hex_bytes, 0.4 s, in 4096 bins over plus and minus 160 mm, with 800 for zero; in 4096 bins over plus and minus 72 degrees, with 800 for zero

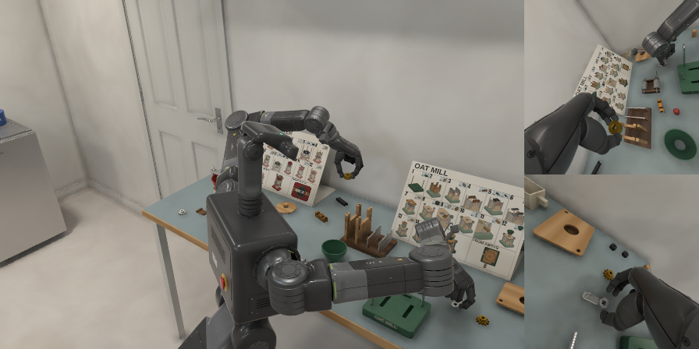R 526 952 974, 0 100 0, 58 0 -82, 35, tips 15 22 125, 24 72 125, 6 72 125, -9 40 66, -21 39 59. L 254 687 1307, 1 100 0, -100 1 8, 20, tips 15 -28 125, 23 -63 126, 6 -63 125, -10 -43 56, -22 -42 51. Base. Camera 991, -3 46 89, 100 6 0

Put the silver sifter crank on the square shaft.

8007FF818800800800A2C8008008008008008008008008008008008008008008007FE80A7F8800800800F27800800800800800800800800800800800800800800800800800800
